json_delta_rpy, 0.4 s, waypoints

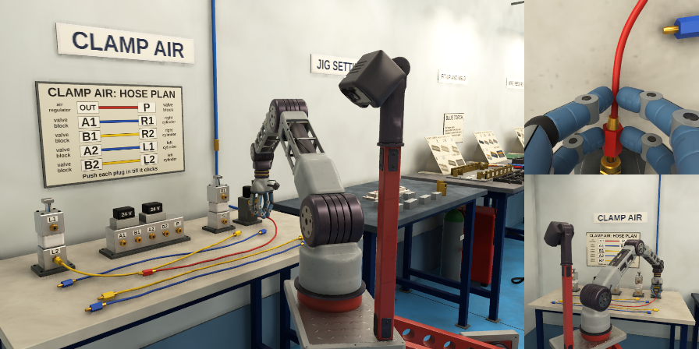R 410 -684 53, -1 1 -100, 74 67 0, 1, tips 19 -6 148, 18 12 147, -18 14 146, -18 -13 145. Base. Camera 524 998 474, -7 -99 -15, -100 7 -1

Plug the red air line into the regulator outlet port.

{"arm": {"position": {"x": 7.1, "y": -9.4, "z": 0.5}, "rotation": {"roll": -0.1, "pitch": 0.0, "yaw": 0.1}, "grip": 0.00, "thumb": {"thumb_x": -0.4, "thumb_y": 36.1, "thumb_z": -26.4}, "index": {"index_x": 0.0, "index_y": -47.5, "index_z": -37.3}, "middle": {"middle_x": 0.0, "middle_y": -44.7, "middle_z": -32.3}, "ring": {"ring_x": 0.0, "ring_y": 43.0, "ring_z": -31.4}}}
